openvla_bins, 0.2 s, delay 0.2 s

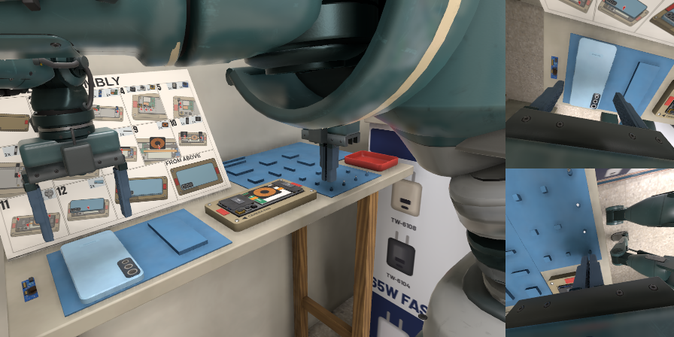R 159 13 677, 6 95 31, 61 21 -76, 3. L -231 71 460, 6 95 31, 79 -23 56, 92. Base. Camera 271, -6 -95 -31

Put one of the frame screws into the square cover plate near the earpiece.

118 127 125 128 128 128 1 128 128 128 128 128 128 212 128 128 128
